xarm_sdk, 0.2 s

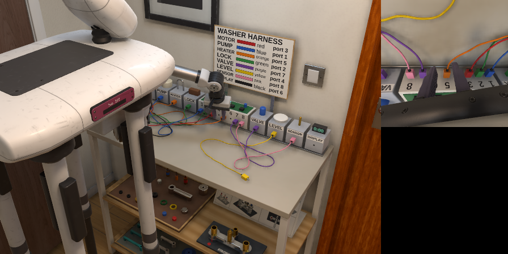R 777 -23 85, 36 11 -93, -30 96 0, 30. Base. Camera -544 -790 965, 70 49 -52, 57 -82 -1
arm.set_servo_cartesian([777.1, -22.9, 85.2, -179.7, 21.8, -162.7])
arm.set_gripper_position(230)
base.move(0.0, 0.0, 0.0)

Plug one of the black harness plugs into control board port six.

arm.set_servo_cartesian([758.5, 36.7, 85.2, -179.9, 21.3, -156.3])
base.move(0.2, -0.1, 0.0)
